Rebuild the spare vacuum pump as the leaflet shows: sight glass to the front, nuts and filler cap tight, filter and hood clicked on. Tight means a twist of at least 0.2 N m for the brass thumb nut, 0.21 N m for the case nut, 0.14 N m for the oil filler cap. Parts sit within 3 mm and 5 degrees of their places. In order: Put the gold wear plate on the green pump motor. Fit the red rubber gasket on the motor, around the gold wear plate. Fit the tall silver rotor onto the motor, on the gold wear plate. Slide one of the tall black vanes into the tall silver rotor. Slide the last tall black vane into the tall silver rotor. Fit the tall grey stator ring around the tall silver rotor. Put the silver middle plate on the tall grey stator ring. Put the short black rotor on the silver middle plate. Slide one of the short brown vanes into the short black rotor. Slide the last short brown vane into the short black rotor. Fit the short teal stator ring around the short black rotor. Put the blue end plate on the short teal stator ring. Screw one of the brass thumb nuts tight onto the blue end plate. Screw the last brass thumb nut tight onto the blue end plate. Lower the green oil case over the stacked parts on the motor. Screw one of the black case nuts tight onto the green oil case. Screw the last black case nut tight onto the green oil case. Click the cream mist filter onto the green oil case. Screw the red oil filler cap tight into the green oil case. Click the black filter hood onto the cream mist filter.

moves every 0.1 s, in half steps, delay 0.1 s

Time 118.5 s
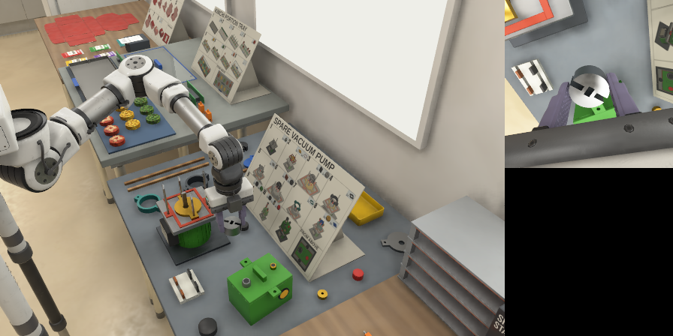C537 R480704456500600500593500538047e420627521

R490426510501532502500
R473438521500532500500
R457452533500532500500
R444470542500532500500
R437486550498532501500
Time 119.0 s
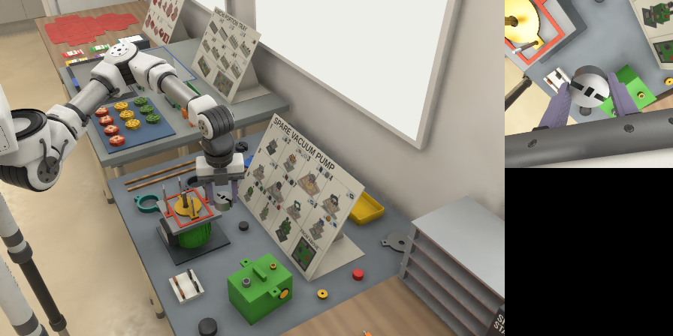C537 R475686460500600500600500507047e412620525

R432496553500532503500
R429500553501530502500
R434500549500524500500
R441500544500520500500
R448506537501516502500
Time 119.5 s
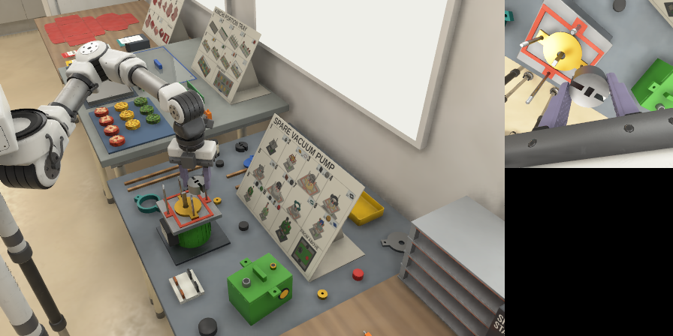C537 R457684474500600500598500479047e389622533

R458512530501512502500
R473516521
R485520510
R494522502
R498518501
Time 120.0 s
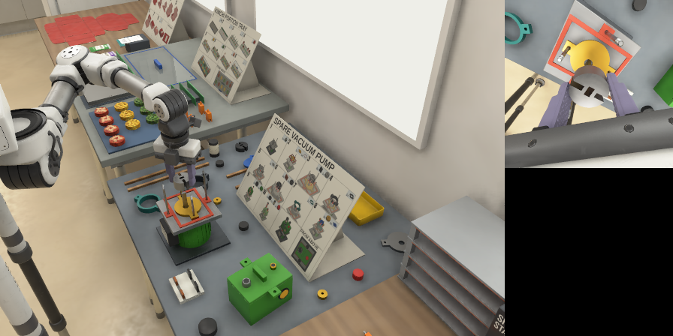C537 R447688481500600501595501470047e376626536

R500510500
hold
hold
hold
R501502502
R500506503
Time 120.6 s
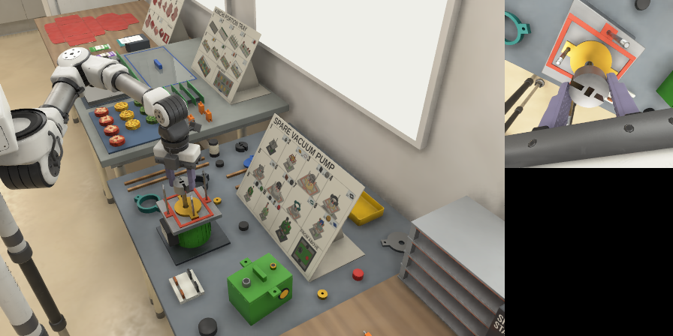C537 R447691481499600501596501470047e376627536

R500508500
R500508500
R500506500
R500504500
R500502500
